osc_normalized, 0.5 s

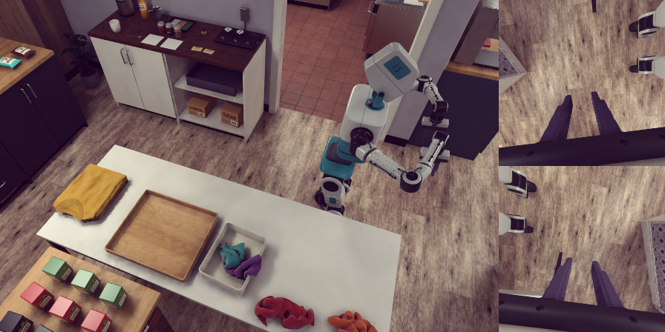R 442 -134 252, 14 0 -99, 99 3 14, 38. L 433 110 252, 14 0 -99, -99 -2 -14, 38. Base. Camera -32 -1568 1721, -23 59 -77, 93 36 -1

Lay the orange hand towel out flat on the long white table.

[0.001, -0.003, -0.001, 0.000, 0.000, -0.007, 0.40, 0.001, -0.004, 0.000, 0.000, 0.000, 0.000, 0.41, 0.082, -0.001, -0.128]
